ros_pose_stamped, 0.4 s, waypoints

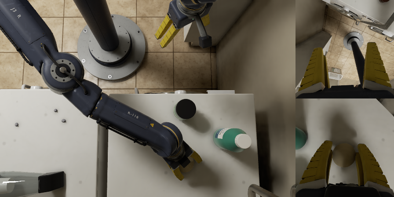R 898 25 44, 60 15 -79, 24 -97 0, 70. L 495 182 286, 0 0 -100, 0 -100 0, 110. Camera 702 -39 934, -11 6 -99, 47 88 0
right_pose: {position: {x: 0.8976, y: 0.0252, z: 0.0439}, orientation: {x: -0.938, y: -0.115, z: -0.324, w: 0.040}}
right_gripper: {position: 0.0699}
left_pose: {position: {x: 0.4954, y: 0.1823, z: 0.2860}, orientation: {x: 1.000, y: 0.001, z: 0.000, w: 0.000}}
left_gripper: {position: 0.1101}

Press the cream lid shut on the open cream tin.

right_pose: {position: {x: 0.8992, y: 0.0256, z: 0.0331}, orientation: {x: -0.938, y: -0.115, z: -0.324, w: 0.040}}
right_gripper: {position: 0.0616}
left_pose: {position: {x: 0.4954, y: 0.1824, z: 0.2860}, orientation: {x: 1.000, y: 0.002, z: 0.000, w: 0.000}}
left_gripper: {position: 0.1102}
